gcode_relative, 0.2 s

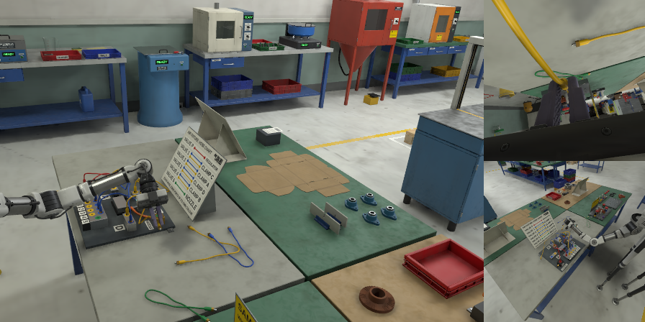R 813 119 122, 9 -74 -67, 100 6 6, 11. Base. Camera 585 -1183 1003, 35 83 -43, 93 -36 5

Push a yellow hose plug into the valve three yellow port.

G91 G1 X-1.8 Y7.1 Z28.4 A3.5 B-6.6 C0.4 S0.0
